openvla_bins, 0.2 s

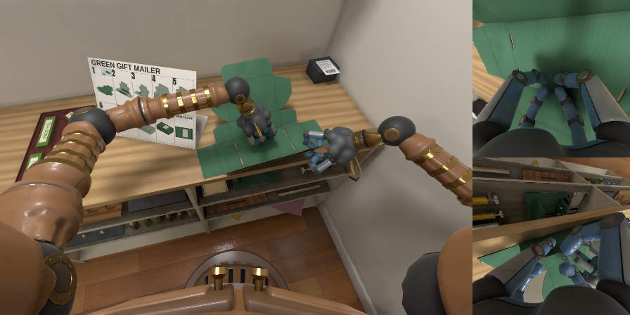R 276 -13 787, -56 20 80, -72 -61 -34, 14, tips 0 0 179, 34 0 132, 0 34 132, -35 0 132. L 113 -95 867, 39 39 83, -42 88 -22, 26, tips 0 22 177, 24 0 179, 0 -24 179, -22 1 178. Base. Head 1 57. Camera 706, 0 -54 -84

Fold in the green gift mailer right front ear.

128 128 128 128 128 128 19 128 128 128 128 128 128 128 128 128 128 128 128 128 128 128 128 128 128 62 128 128 128 128 128 128 128 128 128 127 127 128 128 128 128 128 128
